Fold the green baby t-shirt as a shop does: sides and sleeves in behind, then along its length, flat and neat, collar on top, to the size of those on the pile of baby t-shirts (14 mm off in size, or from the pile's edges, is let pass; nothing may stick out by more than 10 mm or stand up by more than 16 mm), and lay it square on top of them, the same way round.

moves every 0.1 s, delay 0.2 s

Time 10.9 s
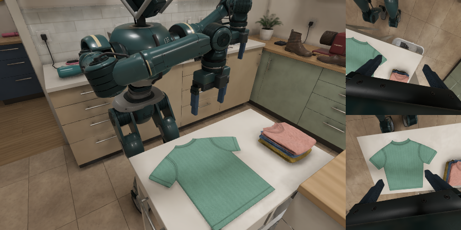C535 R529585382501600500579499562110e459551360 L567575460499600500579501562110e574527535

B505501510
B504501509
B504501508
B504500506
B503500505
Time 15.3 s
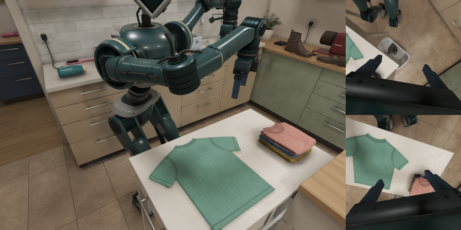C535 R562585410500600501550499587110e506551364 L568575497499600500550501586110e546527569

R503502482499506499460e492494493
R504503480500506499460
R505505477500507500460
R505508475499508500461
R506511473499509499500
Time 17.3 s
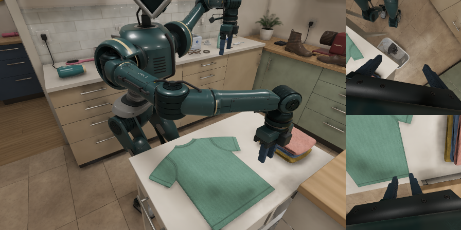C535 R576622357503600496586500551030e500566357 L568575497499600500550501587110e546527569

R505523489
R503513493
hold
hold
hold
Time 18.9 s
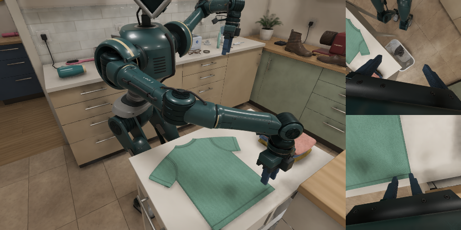C535 R579636349503600496586500551030e504573362 L569578497488598483538520590110e546536574

L504511488483491515500e504540508
L504512485482492516500e506543504
L503511480482493517500
L502511476482494519500e510546496
L501512471482495521500e512552490
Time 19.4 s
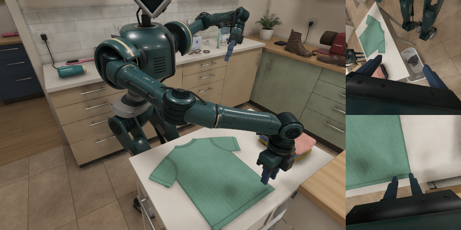C535 R579636349503600496586500551030e504573362 L572584491468580449511557582110e548560579

L499511465482497521500e514551484
L498511461484499520500e516548477
L496511456486502518500e519546470
L493511451489505515500e522540463
L490513448492508510500e524532458
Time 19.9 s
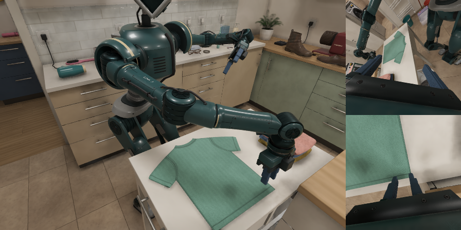C535 R579636349503600496586500551030e504573362 L571591475449547428483576563110e554582572

L487514446495510504500e526523453
L483516446498512498500e527513450
L481517448501514492500e527503449
L480518452503515487500e526495448
L481519455504515483500e524487449
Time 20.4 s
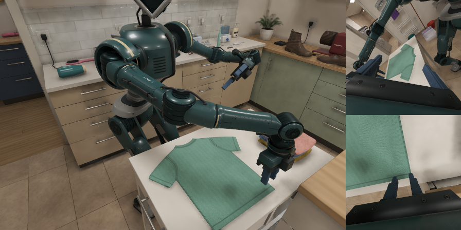C535 R579636349503600496586500551030e504573362 L564598447432529433480580556110e567597548

L481519459505515481500e522479450
L483520464506514479500e518475451
L487521469507514478500e514471453
L492520475507514477500e510469456
L497519479507513476500e507465459
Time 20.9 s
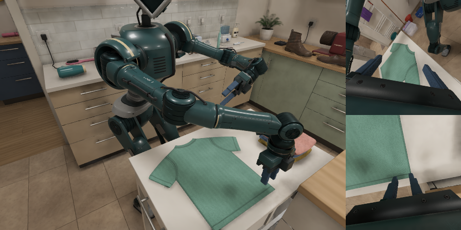C535 R579636349503600496586500551030e504573362 L553609424428555457520575562110e579590519

L502518482507511475500e504463462
L507515485507510476500e500465464
L512512489507509477500e497467469
L515509492507508478500e495467472
L517507493506507479500e493469475
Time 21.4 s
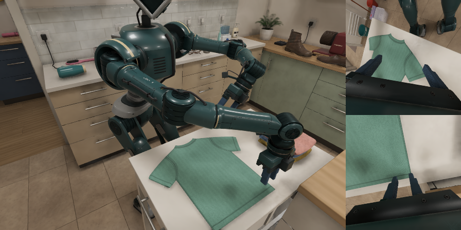C535 R579636349503600496586500551030e504573362 L553619412455588483566545560110e581568494

L519503494505507481500e492472478
L519501496505505483500e492476482
L517498497504504485500e493480486
L514499498503503488500e494485489
L511499498502503491500e495489492
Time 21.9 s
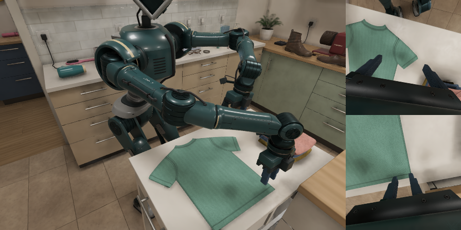C535 R579636349503600496586500551030e504573362 L562621409487599497584512554110e576555484

L508498499502502494500e496491495
L504499500501501497500e498496497
L502499500
hold
hold
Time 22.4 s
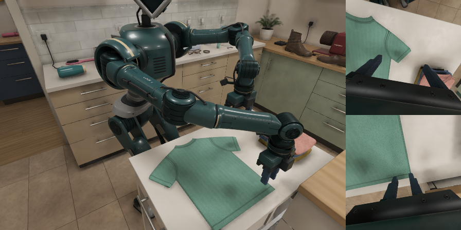C535 R579636349503600496586500551030e504573362 L567620408500600500586500550110e575551481

hold
R500501500 L499504500500499500460
R500503500 L498508500500499500460
R500505500 L497512500500500500460
R501505500 L497514500500500500460
R501505500 L497517500500500500460
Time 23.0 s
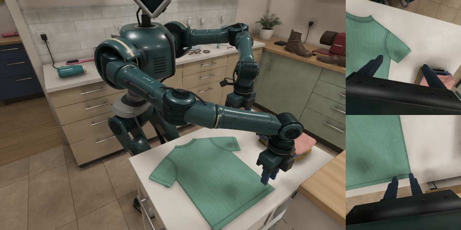C535 R579637349503600496586500551030e504573362 L567622408500600500586500551101e575552481

R500506501 L498519499500500500460
R500507500 L499521499500500499461
R500507500 L499521499
R501507500 L500521500
R501507501 L500520500
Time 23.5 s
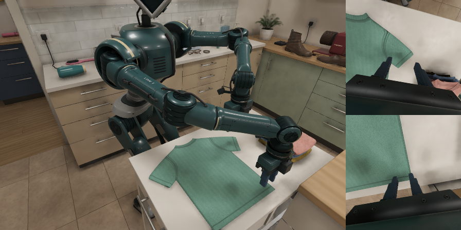C535 R580640349503600496586500551030e504575363 L565631408500600500586500551056e575557479

R500506501500500501500 L500519500
R500505500 L500517500
R500504500 L500513500499500501500
R500503500 L500509500
L500505500500500500500
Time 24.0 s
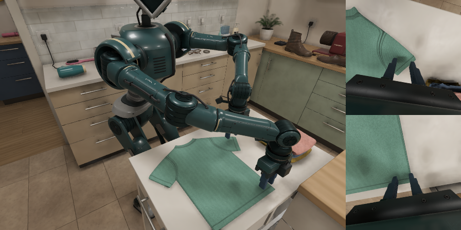C535 R580644350502600496586500551030e506577364 L565642408501600500586499551035e575563478

hold
hold
L500500500
R500501500
R500502500 L500501500
R500503500 L500503500
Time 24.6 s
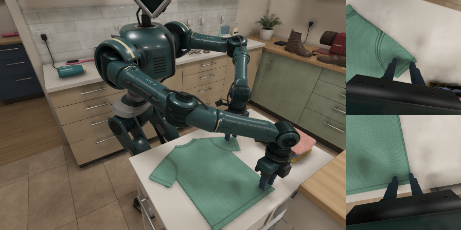C535 R580644350502600496586500551030e506577364 L565644408500600500586500551035e574564478

R501504500 L500504500
R501504500 L500504500
R500504500 L500503500
R500504500 L500503500
R500505500 L500504500
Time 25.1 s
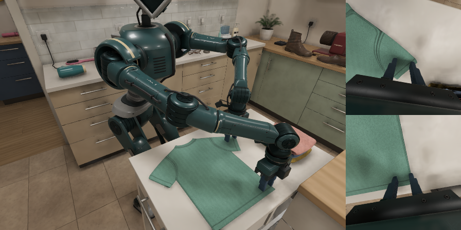C535 R580646349502600496586500551030e506578365 L565646408500600500586500551035e574565478

L500504499
L500504499
L501504500
L501504500
L501503499
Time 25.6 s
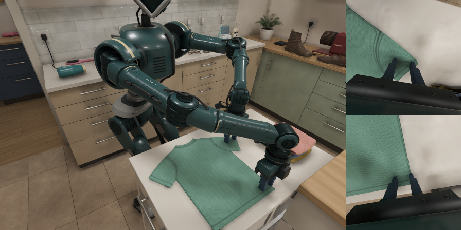C535 R580646349502600496586500551030e506578366 L565648408500600500586500551035e574566477

L500503499
L500504500
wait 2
R499505500500500500496 L500503500500500500495
R499505499 L499503499
R498505498500500500496 L499503499500500500496
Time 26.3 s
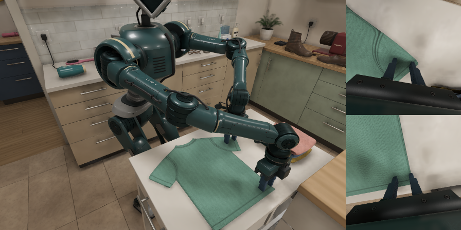C535 R580646349502600495586500551030e506578366 L565648408501600500586500551035e574566477

R498505498 L498504498
R497505498500500500497 L498503498500500500495
R497505498 L498503498
R497505498500500501496 L498503499500500500496
R497505498 L498504499
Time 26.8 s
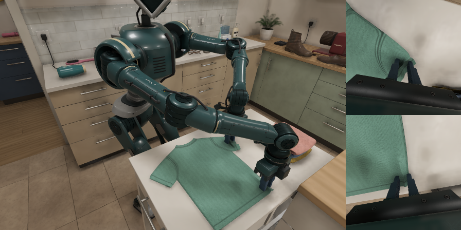C535 R580646349503600495586500551019e505578364 L564648408501600500586500551021e574566477

R497505498500500500496 L498504499501500501496
R496505497 L497503498
R497505498500500500497 L497503498500500500496
R497505498 L497504499
R497505498500501501497 L497504499500500500497
